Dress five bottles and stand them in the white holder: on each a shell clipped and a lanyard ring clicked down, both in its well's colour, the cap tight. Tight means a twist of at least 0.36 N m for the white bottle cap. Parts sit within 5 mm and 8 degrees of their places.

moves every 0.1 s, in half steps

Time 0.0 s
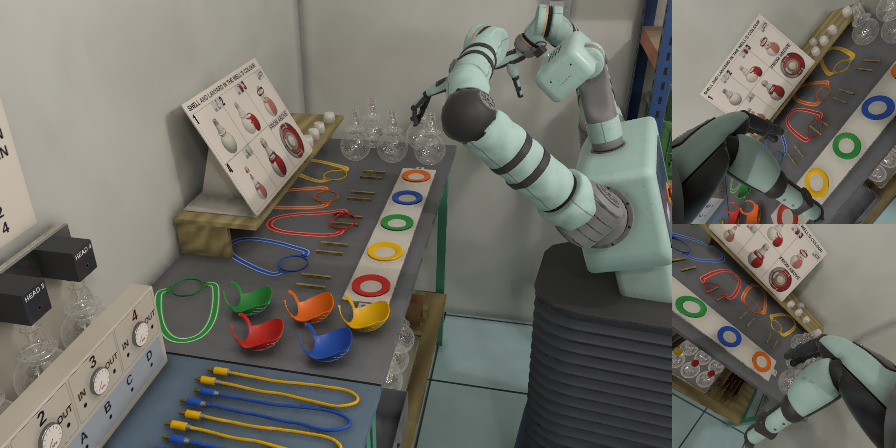C528 R603631661500600500408500540081t513490603i518589604m503589605e672624696 L555626598500600500591500460081t513510603i518411604m503410605e557595518

R502496496 L502498496
B504500500
L500496498 B515499500
R496500500 B529499501
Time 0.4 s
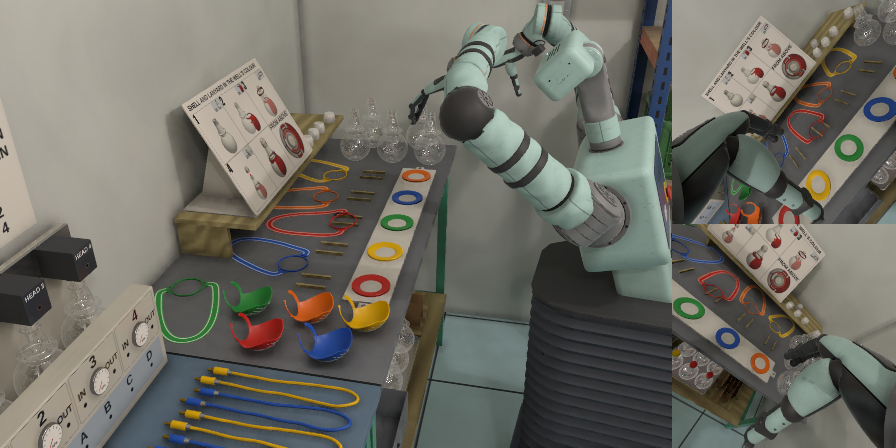C528 R602630662500600500408500540081t513490603i518589604m503589605e669624698 L554626599499600500591501460081t513510603i518411604m503410605e554595519

B540499501
B548498501
B551498501
B549499501
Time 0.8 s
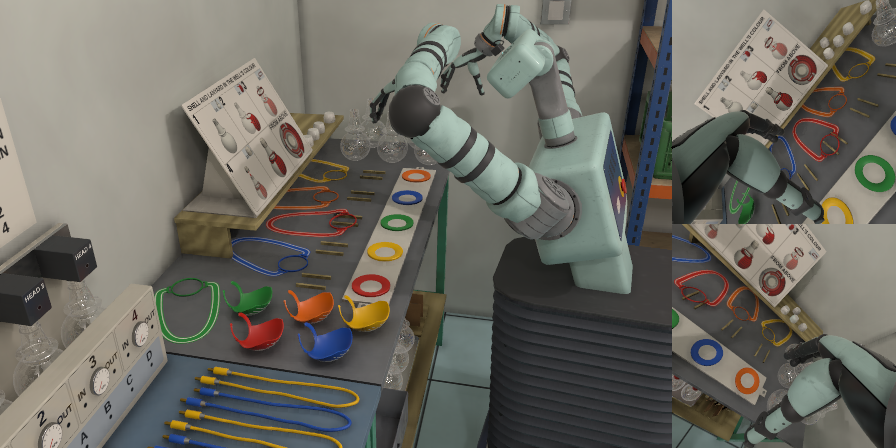C528 R579631673501600500408501540081t513490603i518589604m503589605e650624707 L531627610501600499592499460081t513510603i518411604m503410605e536596528

B542499500
B531499500
B518499501
hold
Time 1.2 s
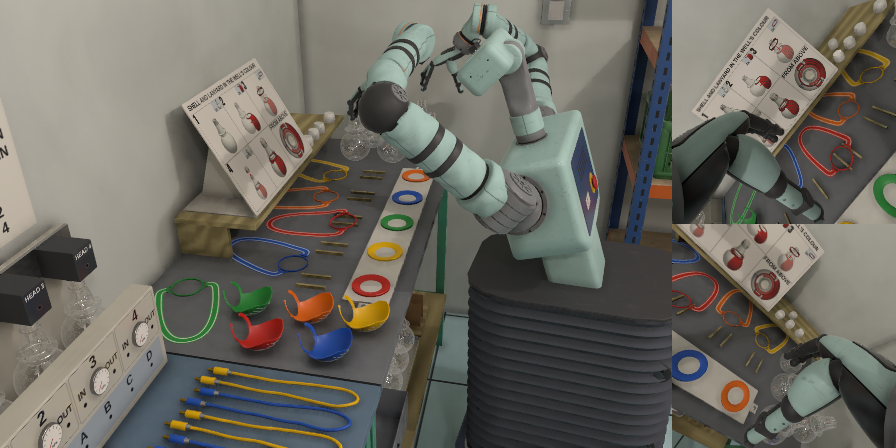C528 R569631677501600500408501540081t513490603i518589604m503589605e638623712 L521627614500600500592499460081t513510603i518411604m503410605e524595533

hold
hold
hold
hold
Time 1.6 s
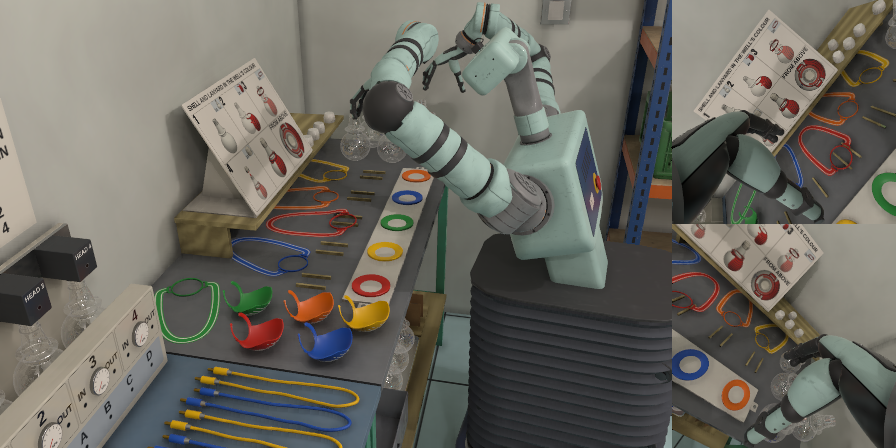C528 R570631677500600500408500540081t513490603i518589604m503589605e637624713 L522626614500600500592500460081t513510603i518411604m503410605e523595533

R496498500
hold
hold
hold
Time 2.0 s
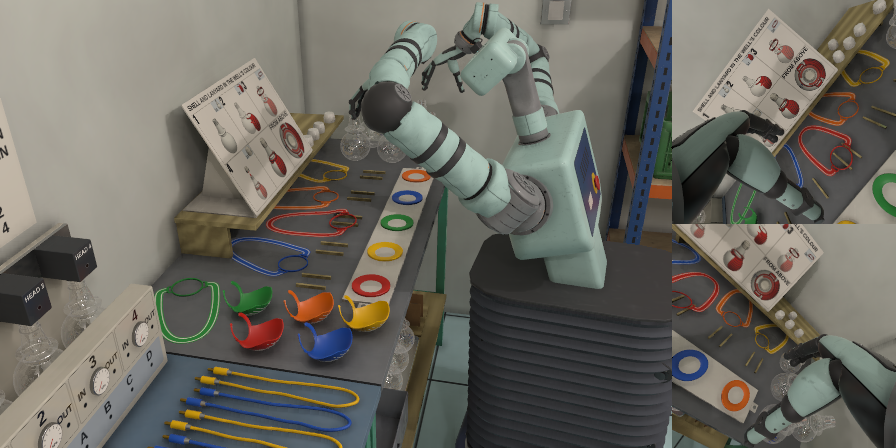C528 R569630677500600500408500540081t513490603i518589604m503589605e637624713 L522626614500600500592500460081t513510603i518411604m503410605e523595533

hold
hold
Li499500500m500510501
Li497500500m500537490
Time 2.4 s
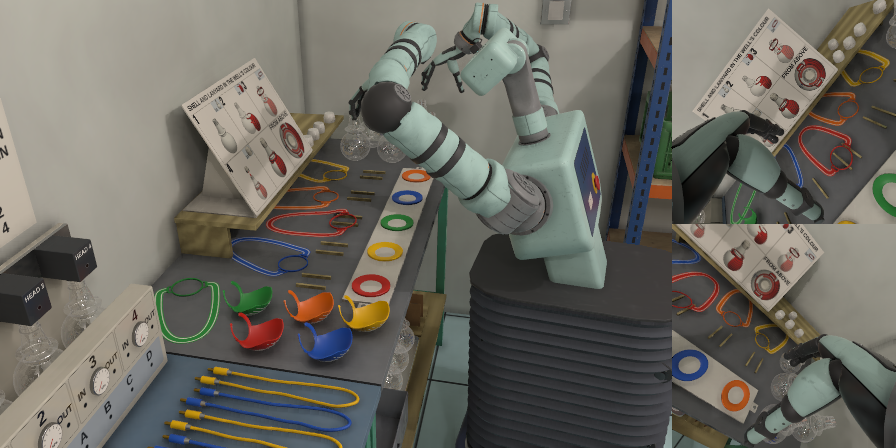C528 R569631677500600500408500540081t513490603i518589604m503589605e637624713 L521626614500600500592500460081t513510603i517411604m503416606e523595533

Li496500500m501550470
Li496500500m502539461
Lm502519469
Lm501505485
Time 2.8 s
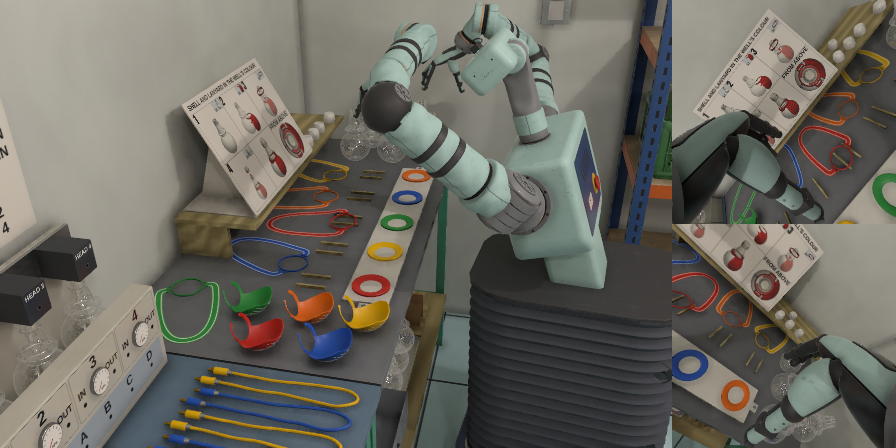C528 R569631677500600500408500540081t513490603i518589604m503589605e637624713 L522626614500600500592500460061t513510603i513412604m505462570e523595533

Lm500502494
Lm500501496
Lm500500497
Ri498500500m500490501
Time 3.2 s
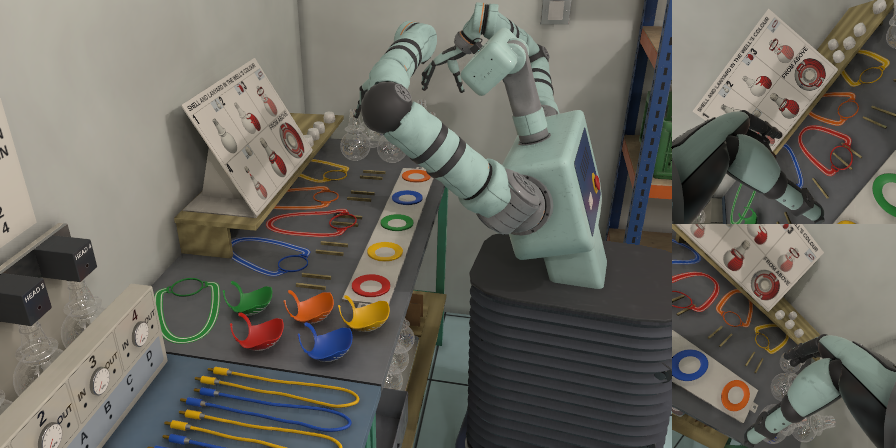C528 R569631677500600500408500540081t513490603i518589604m503589605e637624713 L522626614500600500592500460060t513511603i513412604m505464563e523595533

Ri497500500m500464490
Ri496500500m501450470
Rm502461461
Ri498500500m502481469
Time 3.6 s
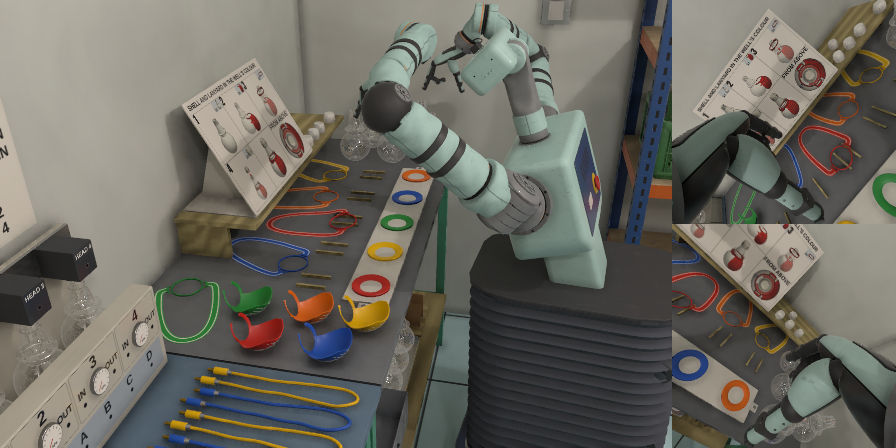C528 R569631677500600500408500540062t513490603i514589604m505539574e637624713 L522626614500600500592500460060t513511603i513412604m505463563e523595533

Rm501495485
Rm500498494
Rm500499496
R500508506498502502500t500505501i499496501 L500506498500496500500t500495501i500505501
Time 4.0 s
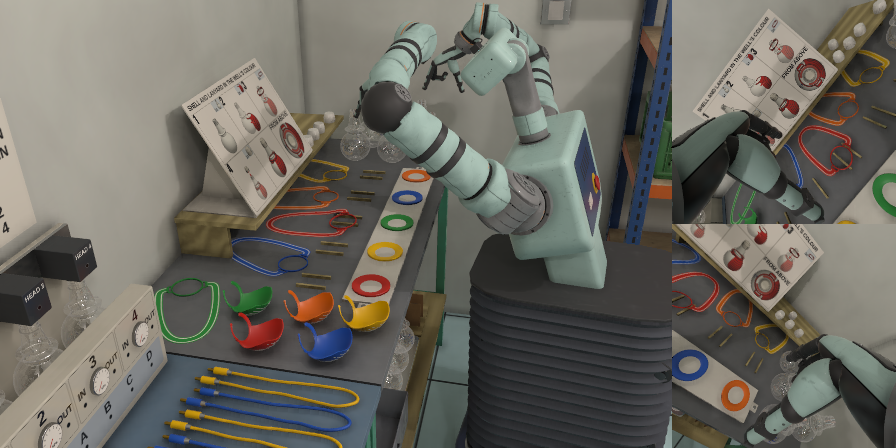C528 R569631677500600500408500540061t513489603i513589604m505537564e637624713 L521627614500600500592500460060t513511603i513412604m505463563e523595533

R497530524494508508500t500509500i499491499 L500528504500490500500t500491500i500510496
R489550541491508511500t500511496i500489496 L498546508500484500500t500489496i500512492
R477562555489500515500t500513490i500488490 L497554512500478500500t500487489i500510489
R460570562487494517500t500512487i500489488 L491562513500476500500t500488487i500509488
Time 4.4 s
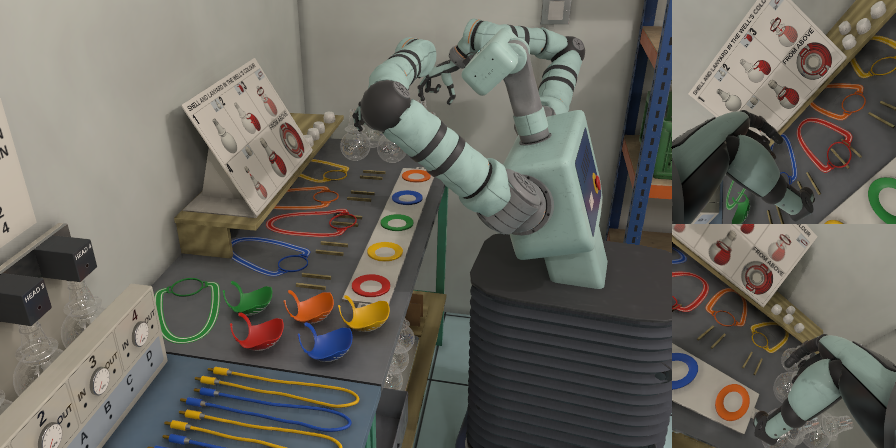C528 R566641685494600493410497543042t513502601i513576601m505536563e658618703 L521636616500600500596500472040t513498601i513427598m505463563e523596537

R440576564485490515500t500511490i500490491 L485570519500474500500t500489490i500510493
R422574559485490511500t501511494i501490495 L481574523500470500500t501489495i501510497
R409566546487494509500t501510498i501490499 L479576523500468500500t501489498i501509499
R400558530490496507500t501511499i501489500 L479574521500468500500t501489499e491526556
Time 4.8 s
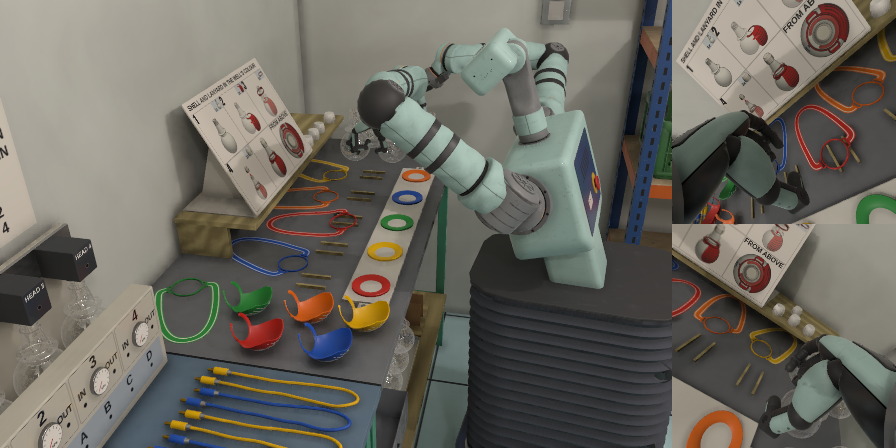C528 R546659699486597480407495537020t514517591i514561592m505536563e650623709 L516655622501600499600499497019t514483591i514439592m505463563e522598548

R393552517494498504500t500506499i501495498m500500499 L479570519502470502500t501491500i501505500e489532553
R389550509500502500500t499496500i500499500e377566538 L477568515502474502500t500496500
R386546501504506498500t500499500i500498500 L477564513502478500500t499501499i501507498m500500499
R388544493508512495500 L481560509502484500500t499505500i500502500m500500499
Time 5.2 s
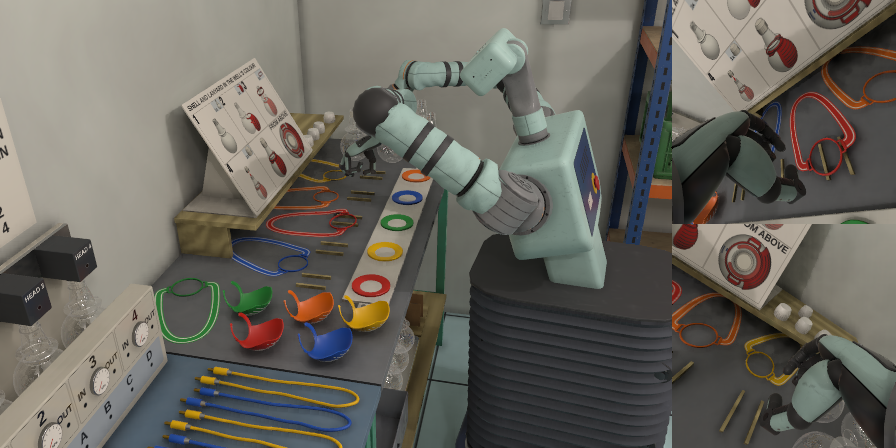C528 R521671701488597479408497539016t514518591i514557592m505536562e624636717 L510671626501600500599499516011t514478590i515445591m505463562e520605558

R398544490513518491500t500503500m500500501 L484554505500488502500t501500500i500501500m500501500
R413542487517522489500t500504500 L490550503500492502500t501497499i501503499m500500501
R433542486521526485500t501504499i501496499 L496546502t502484494i503514493m500500498
R455540487523524487500t502514495i503486493m500500498 L498542498t500498500i500500501m500499500
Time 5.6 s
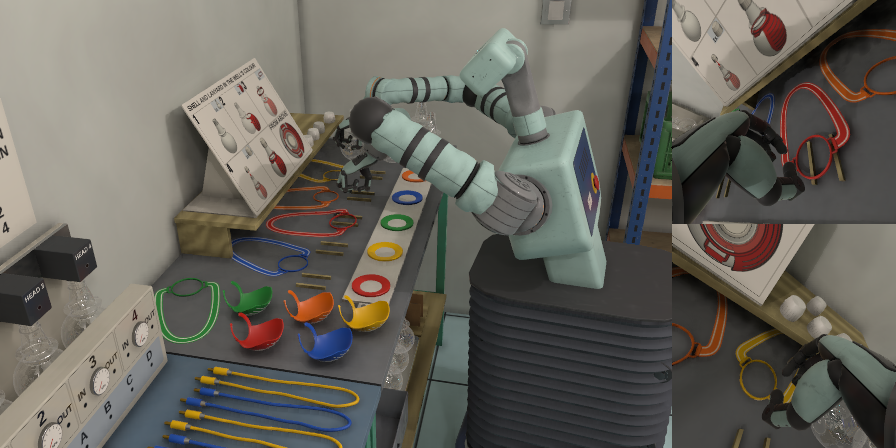C528 R505680700496599490414501551011t514522590i515555592m505536563e599644713 L508682627500600499598500521006t515475589i516449590m505464562e518611563

R477538489521518491500t501502500i500499500m500501500 L500538498502500500500
R492538494512514495500i499504501 L502532498m500500501
R500536496m500500501 L502526498i499496501
R502528496 L502518498
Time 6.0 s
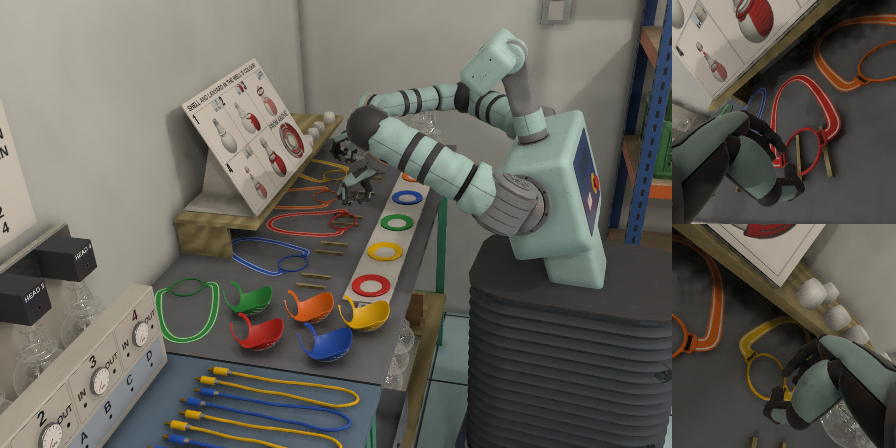C528 R502691699500600499420500560008t515525590i515554591m505537562e592647711 L508690627500600500598500521009t514476590i515445592m505463562e517616565

R500512498502500500500
R500500498
hold
R502496496
hold
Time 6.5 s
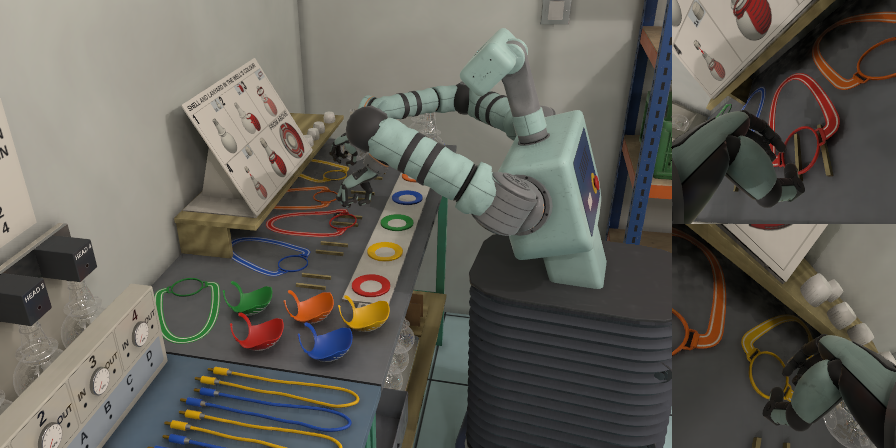C528 R502692699500600500420500560009t515524590i515555591m505537563e592648711 L508691627500600500598500521009t514476591i515445592m505463562e517616565

hold
R502494496 L502496496
R502492496 L502494496
hold
hold
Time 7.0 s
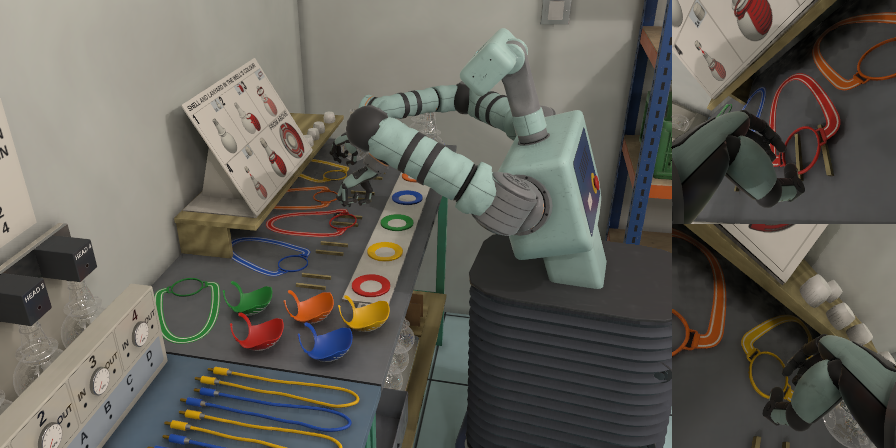C528 R502691699500600500420500560009t515524590i515555591m505537563e592648711 L508690627500600500598500521009t514476591i515445592m505463562e517616565

hold
R498518498500502500500 L500518494
R496538498500504500500 L501538492
R496540498500504500500 L500538494e488534505
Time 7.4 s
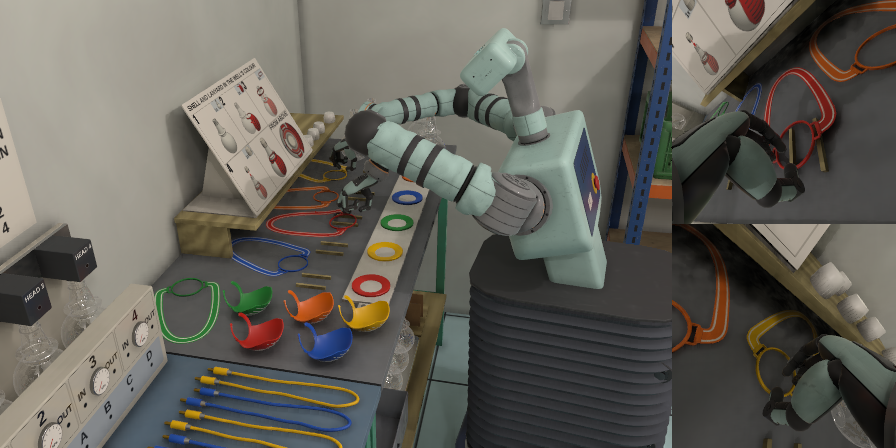C528 R501697699500600500421500561009t515524590i515555591m505537563e591650710 L508696627500600500598500521009t514476591i515445592m505463562e516618566

R498532498500504500500 L502532496e490534507
R502524496 L502524496
R502516496 L502514496
L502506496
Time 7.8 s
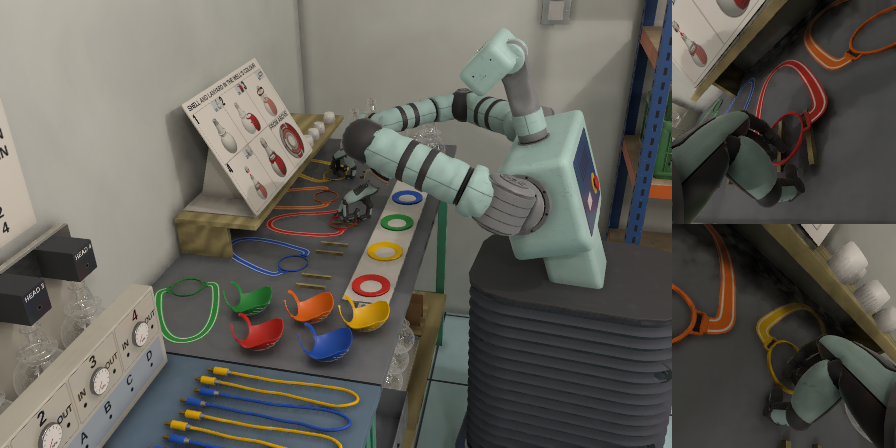C528 R501703699500600500422500562009t515524590i515555591m505537562e591653710 L508701626500600500598500521009t514476591i515445592m505463562e514623567

hold
hold
R502498498t500503500i500498501 Lt500497500i500503500
Rt500505500i501496501 Lt500495500i500505500
Ri501495500
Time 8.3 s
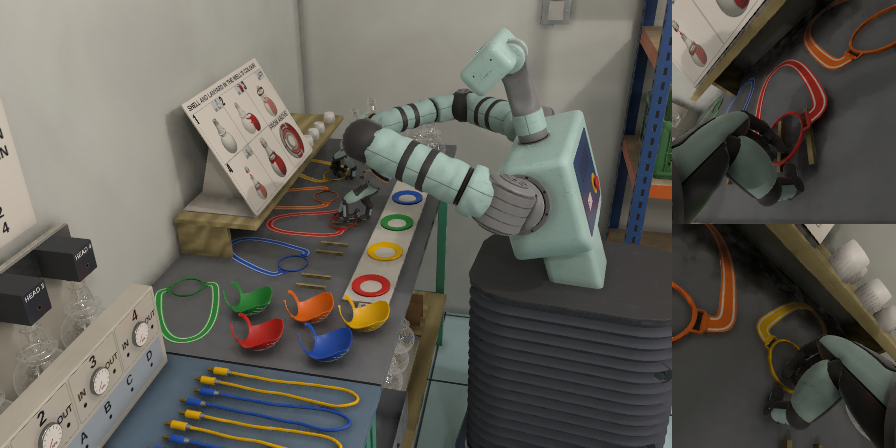C528 R501703699500600500422500562006t515526590i515554592m505537562e591653710 L508701626500600500598500521006t514474591i515447591m505463562e514623567

Ri501495500 Li500505500
Ri500495500 Li500505500
Ri500495500
Rt499502500i500495500 Lt500498500i500505500
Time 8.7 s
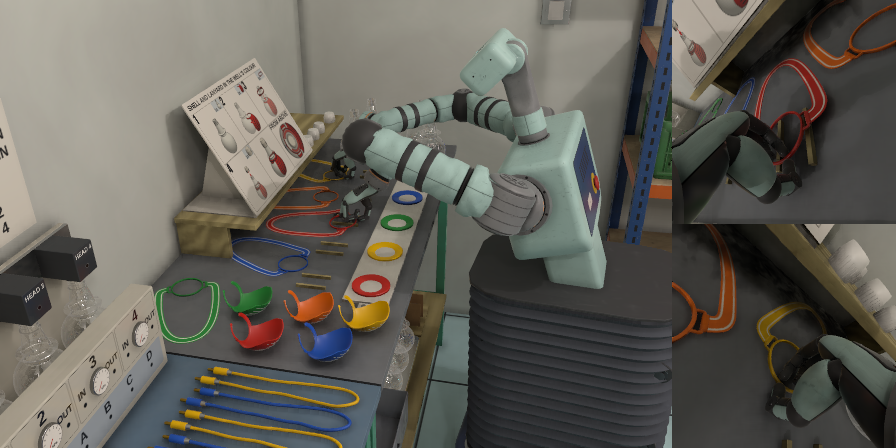C528 R501703699500600500422500562000t515529591i515548592m505537562e591653710 L508702626500600500598500521000t514471591i515453592m505463562e514623567

Rt500503500i501495499 Lt500497500i501505500
Rt500504500i501496499 Lt500496500
Rt500504500 Lt500496500
Rt500499500i499500500 Lt500499499i500501499
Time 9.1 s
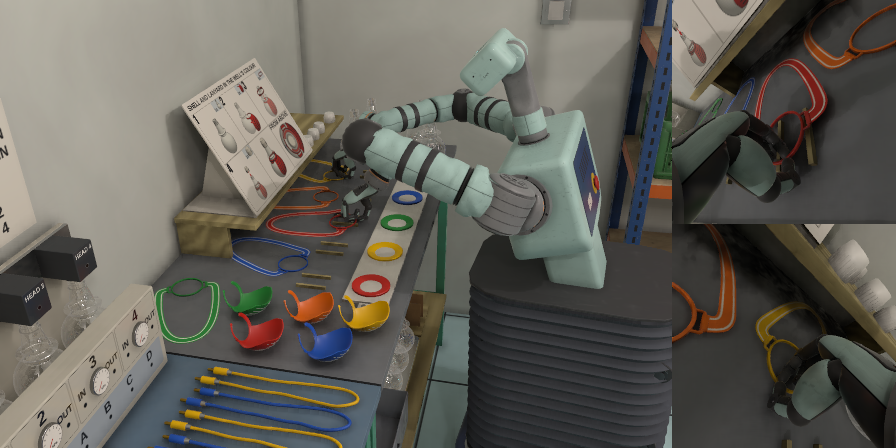C528 R501703699500600500422500562000t515532591i516544592m505536562e591653710 L508701626500600500598500521000t514468591i516456592m505463562e514623567

Rt500501499i500498499m500500499 Lt501497497i501504497m500500499
Rt501504497i501495497m500500498 Lt501495496i501506496m500500497
Rt501506496i501494496m500500497
Rt501506497m500500497 Lt501495498i501506497m500500497
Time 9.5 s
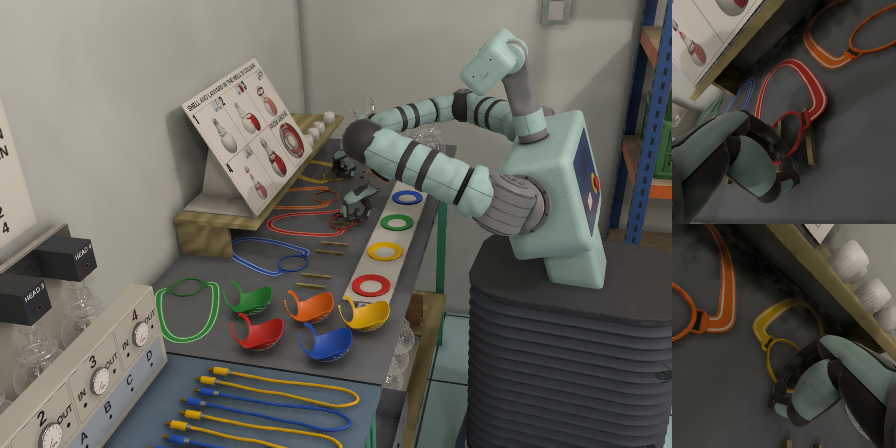C528 R501703699500600500422500562000t515532590i516543591m505537561e591653710 L508702626500600500598500521000t515468589i516457591m505463560e514623567

Rm500500497 Lm500500497
Rm500500497
Lm500500497
Rm500500497
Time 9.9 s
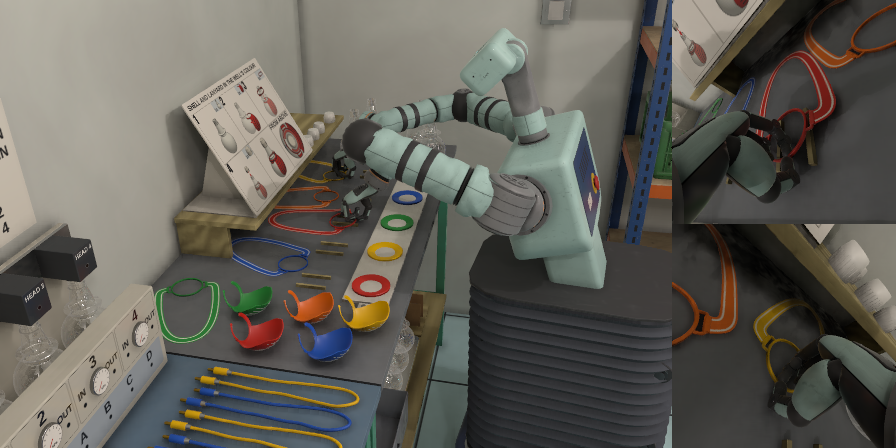C528 R501703699500600500422500562000t515532590i516543591m506537557e591653710 L508701626500600500598500521000t515468590i519458591m505463557e514623567

hold
Lm500500498
Rm500500498
R500494498 L502496498
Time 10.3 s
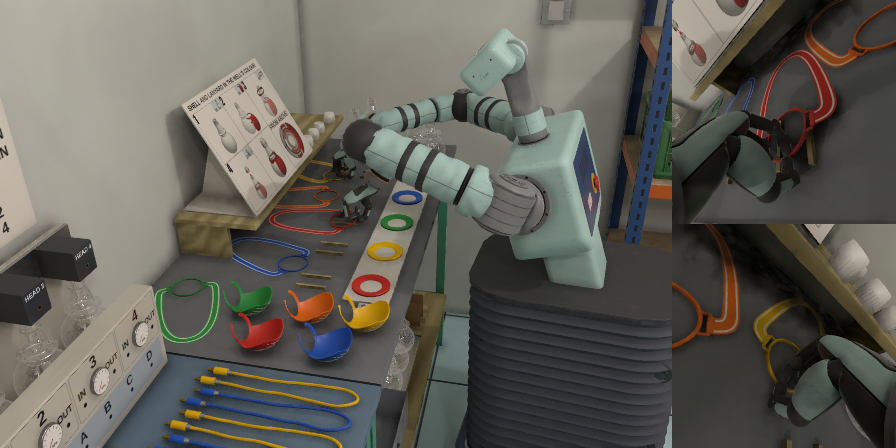C528 R501703699500600500422500562000t515532590i516543591m506537554e591653710 L508701626500600500598500521000t515468590i519458591m505463554e514623567

R500488498 L502490498t502494498m500499498
R502482498m500501499 L504486500
R506482496 L508486504
R512484497 L511488511500504500500
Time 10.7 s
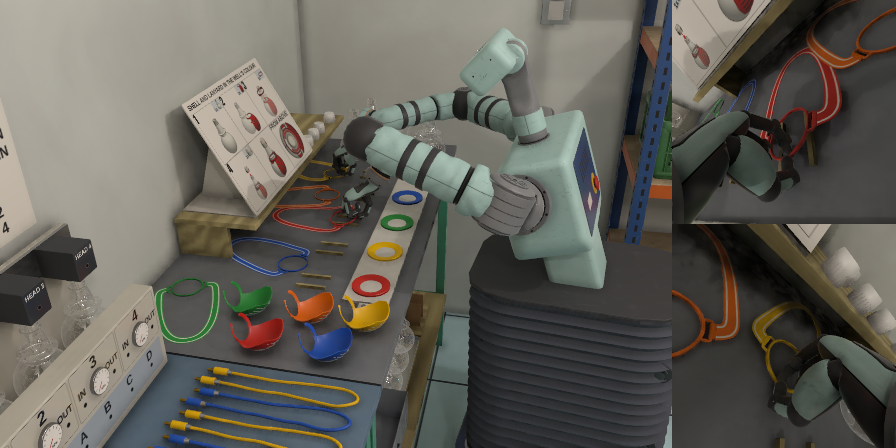C528 R502700699500600500422500562000t515532590i516543591m506538553e591652710 L509699627500600500598500521000t515466590i520457592m505462552e515622567

R522486497500496500500 L513490511500516500500i498506495
R534488496500490500500 L515492509500524500500t501497498i497508494
R546492495500482500500
R552494497500478500500 Lt501500500i501510494
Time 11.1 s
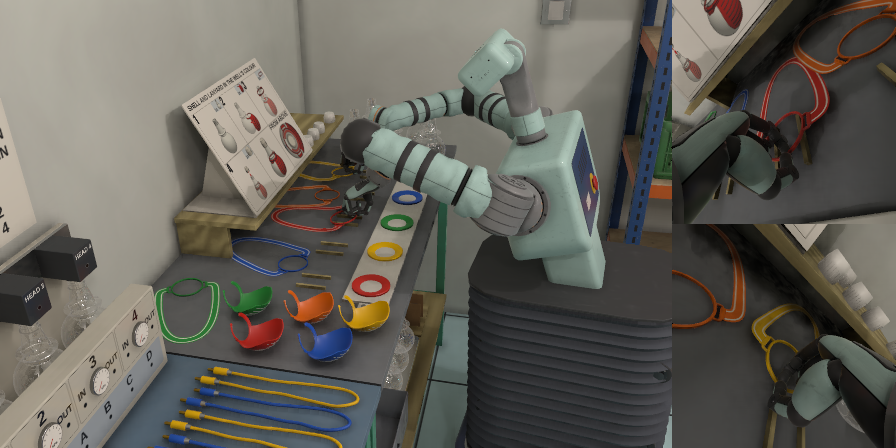C528 R509699698500600500416500554000t515532590i516543591m506538553e598650713 L510699629500600500599500510000t516464589i518453594m505462552e514622567

R554494497500478500500e547486515
R554496497500478500500 Li500511493
R552496497500476500500 Li502511493
R552498497498476498500 Lt499498499i502511494
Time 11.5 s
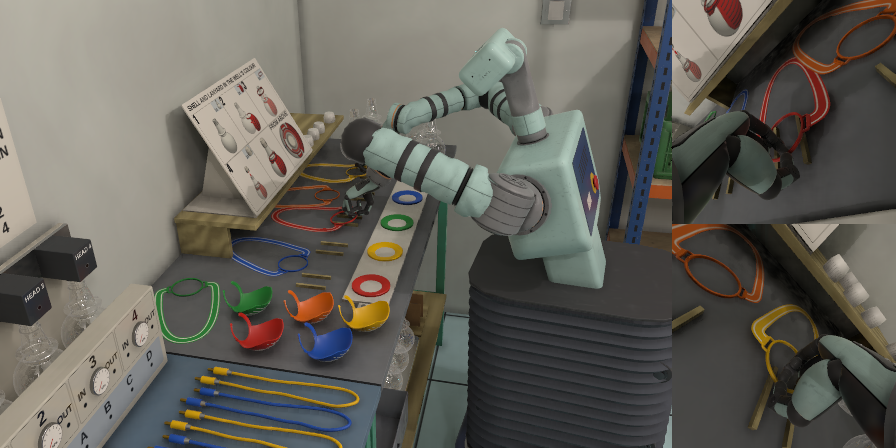C528 R521699698500600501408499538000t515532590i516543591m506538553e611647717 L510699629500600500599500510000t516464589i515452594m505462552e514622567

R550496497498478498500
R546494499500482500500
R538496498 Lt500499499
R526496498
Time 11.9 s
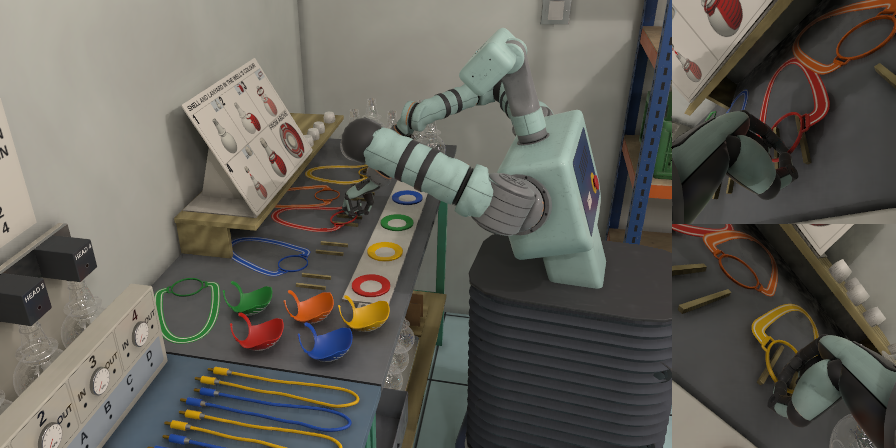C528 R530699698500600500404500529000t515532590i516543591m506538553e621643718 L510699629500600500599500510000t515463588i515452594m505462552e514622567

R514496497
Li502511493
hold
hold
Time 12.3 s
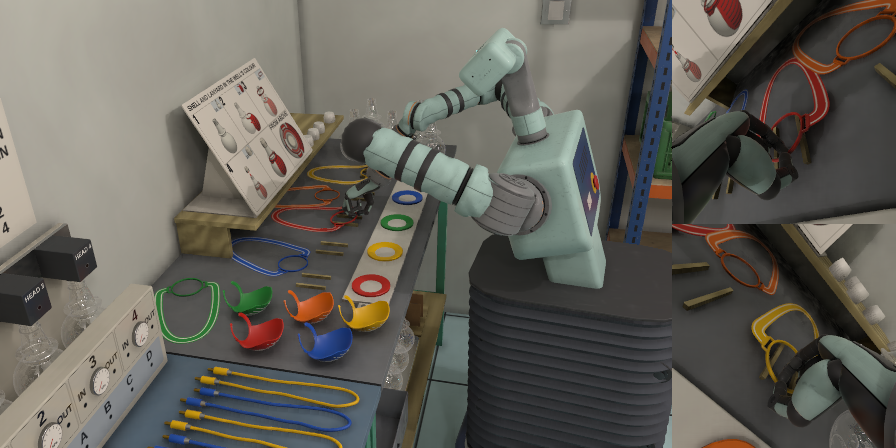C528 R530699698500600500404500529000t515532590i516543591m506538553e623643718 L510699629500600500599500510000t515463588i515452594m505462552e514622567

R506496500 L502494500
R508496501 L496492500500496502500
R506500500 L494488498502492506500
R502504498 L496488496503492512500i502508495
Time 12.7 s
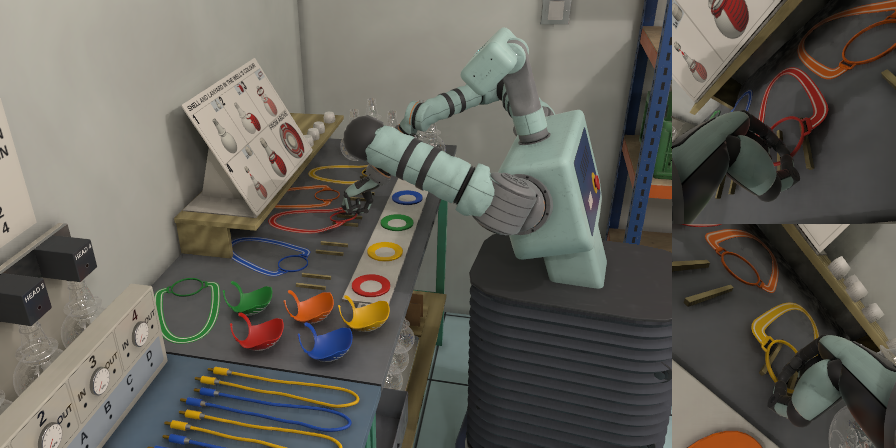C528 R532699698500600500404500529000t515532590i516543591m506538553e623643718 L509698629497600500599503514000t516466589i516456592m505462552e515622567

R500504498 L500490494503492514500t500496498
R500502498 L504492494503492512500i501506496
L508496497501496508500
L514498499
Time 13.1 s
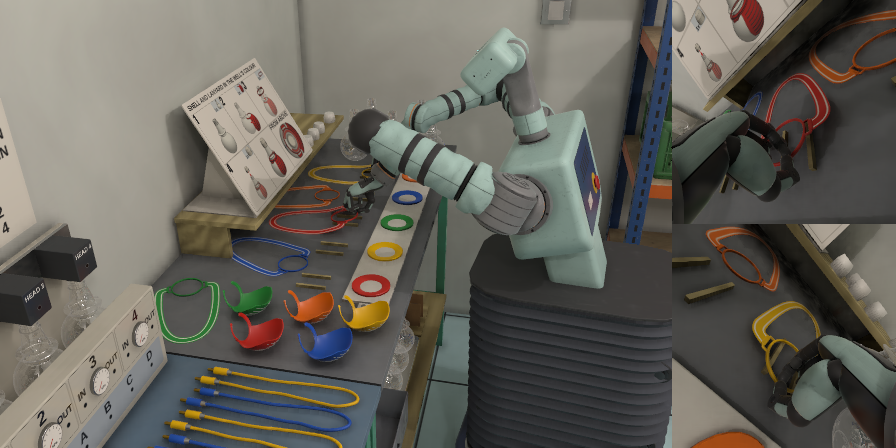C528 R531700698500600500404500529000t515532590i516543591m506538553e623643718 L510697629489599502598510518000t515466589i517456592m505462552e517619570

L510498499t501495497
hold
hold
hold
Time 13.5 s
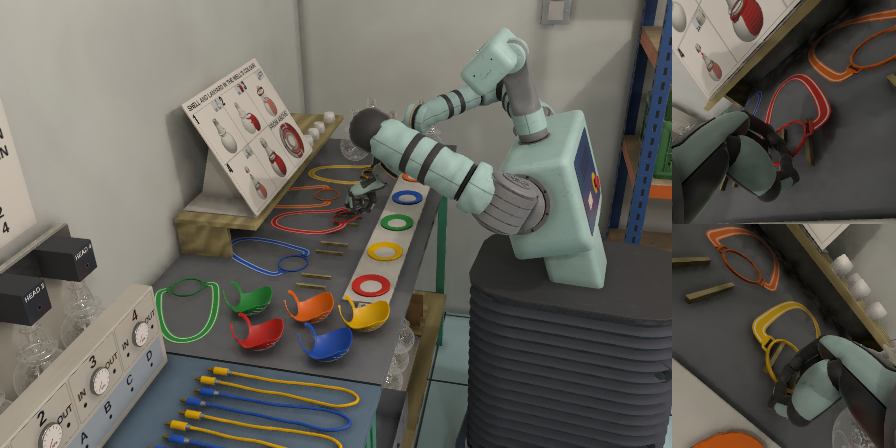C528 R531700698500600500404500529000t515532590i516543591m506538553e623643718 L510697629490599502598510518000t515466589i517456592m505462552e518619571

L502502498500502496500
L504506500499506492500
L504508500497506492500
L504508500499506492500
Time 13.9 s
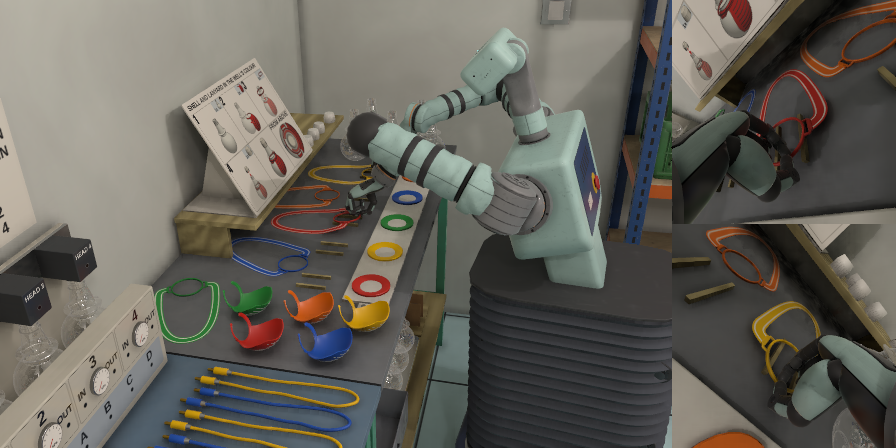C528 R531700698500600500404500529000t515532590i516543591m506538553e623643718 L511699629495600500599505514000t515466589i517456592m505462552e517621570

L502506498t502495497i500505497
L500502498
L502500498
hold
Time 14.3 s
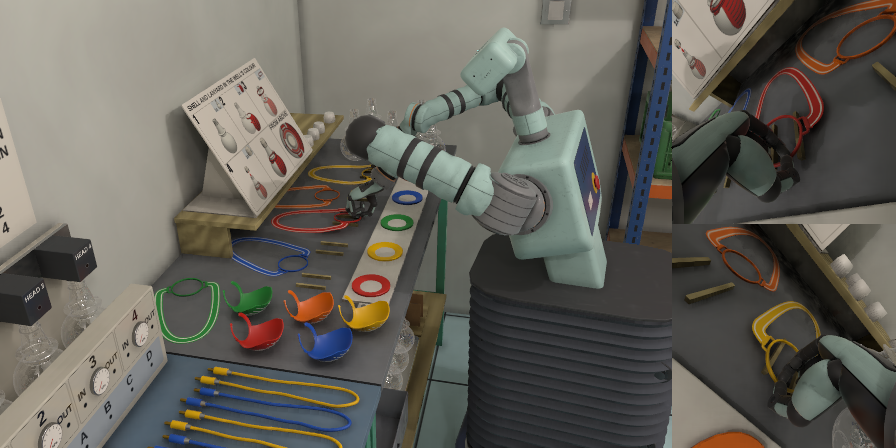C528 R531700698500600500404500529000t515532590i516543591m506538553e623643718 L511700629496600501599504513000t515467589i516456592m505462552e516622569

hold
hold
R500494498t501504498i501495497 L500494498t502496498i501503499
R500490498t500501499i500498499 L500492498t501498499i500501499
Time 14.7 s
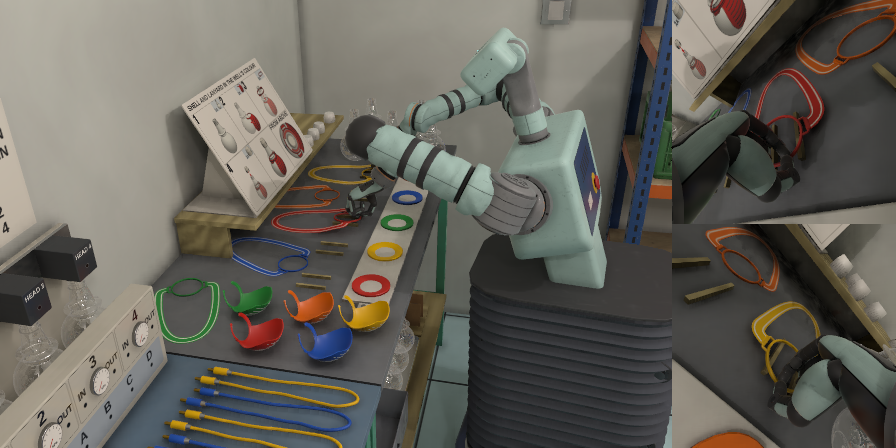C528 R531700698500600500404500529000t515532590i516543591m506538553e623643718 L511700629496600501599504513000t515467589i516456592m505462552e516622569

R500486498t500499500i500501500 L500488496t500501500i500499500
R498482498t500498500i500502500 L498482496t500502500
R496476498t500497500i500503500 L496474498t500503500i500498500
R496468498t500494500i499508500m500499503 L494468498t499505501i499494500m500501502
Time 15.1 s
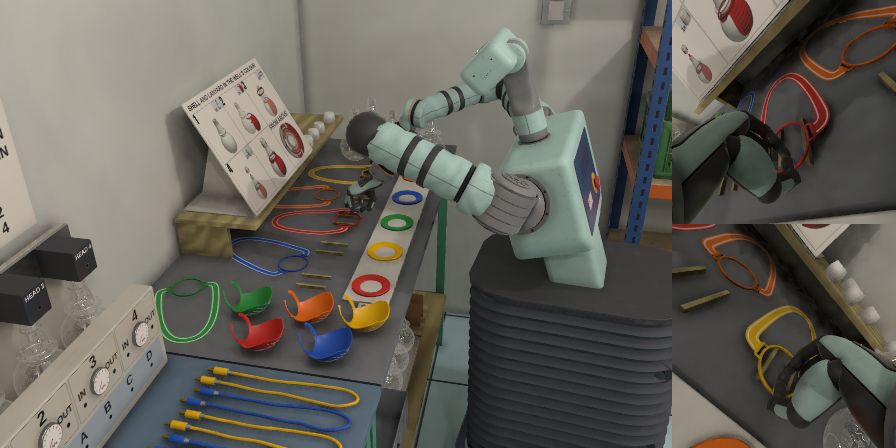C528 R531696699500600500404500529000t515530590i516546591m506538553e623642718 L510696629496600501599504513000t515469589i516454592m505462552e516620568

R498458500t499489500i498512500m500500505 L496458496t499510502i499489499m500501505
R500454498t499486500i498516500m500500505 L500454498t498515502i498485499m500500506
R502468498t499483502i498518500m500500505 L502470498t497518501i498483499m500499506
R500486498t498486503i498515501m500500504 Lt498517503i498484501m500500505
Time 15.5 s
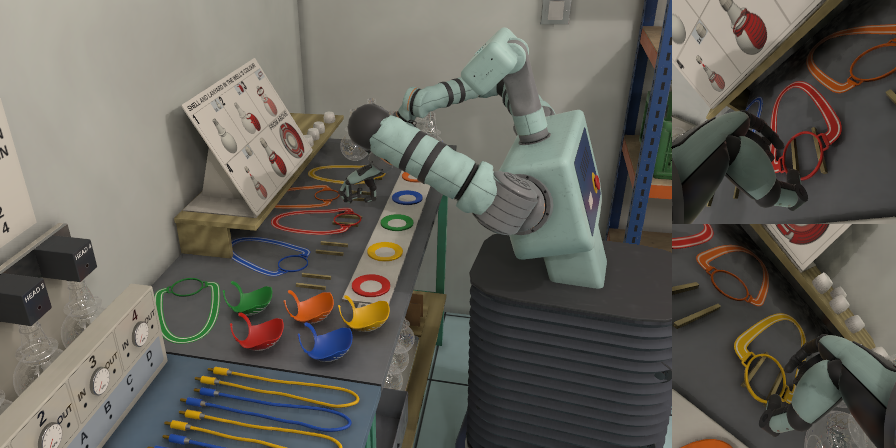C528 R530689699500600500404500529024t514514591i514564592m506537559e623639717 L510689629496600501599504513022t513485591i514437591m505463559e517615566

Rt499492501m500499504 L500496498t499510501m500501504
hold
R502492498t500501498i500498499 L500492496500502500500t500498498i500504499
R502468496500498502500t501507499i501492499 L501464492500508496500t501492498i501511499e493498482
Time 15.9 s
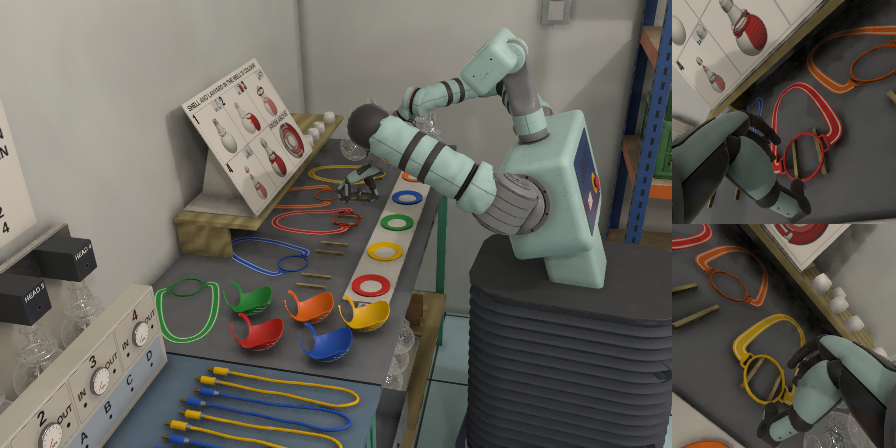C528 R530688699500600500404500529031t513509591i513569592m506536562e623639717 L510688629497600500599503512030t513491592i513432592m505464562e517615566

R497448492500494502500t501511499i501489499 L497438484500516494500t501489498e485490453
R476454474498488504500t501510500i501489500 L481442451501530490500t501490499i501511500
R453472457498484506500t501510500i501495500 L463460418503544488500t501490500i500505500
R434494442498482502500i501495500 L444484398502546492500t500496500i500501499
